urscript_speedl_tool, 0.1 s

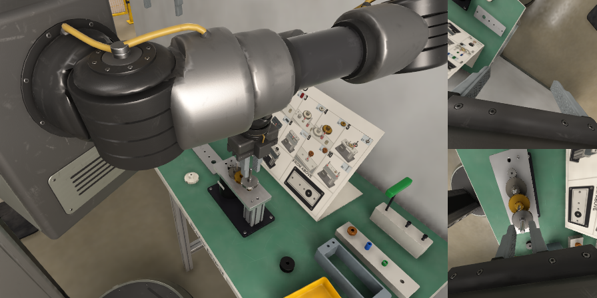R 65 549 519, 0 100 0, 85 0 53, 24. L -178 298 928, 0 100 0, -83 0 55, 110. Base. Camera 1554, 0 68 73, 100 0 0

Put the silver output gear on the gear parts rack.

speedl(in_tool([-0.001, 0.002, 0.034, 0.00, 0.00, 0.00]), a=5) # right
rq_move(199) # right
speedl(in_tool([0.000, 0.000, 0.000, 0.00, 0.00, 0.00]), a=5) # left
rq_move(0) # left
set_base([0.000, 0.000, 0.00])
